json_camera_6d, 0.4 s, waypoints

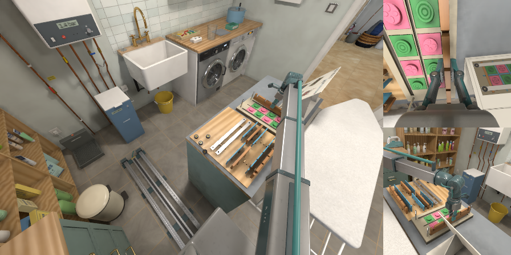R 587 -159 999, -1 54 84, 76 -55 36, 11. Base. Camera 1613, 0 -61 -79
{"arm": {"position": [0.587, -0.159, 0.999], "rotation": [-0.655, -0.638, 0.405, 0.755, -0.547, 0.360], "gripper": 0.011}, "base": [0.000, 0.000, 0.000]}

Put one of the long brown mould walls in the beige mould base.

{"arm": {"position": [0.583, -0.155, 0.998], "rotation": [-0.655, -0.639, 0.402, 0.755, -0.547, 0.361], "gripper": 0.000}, "base": [0.000, 0.000, 0.000]}
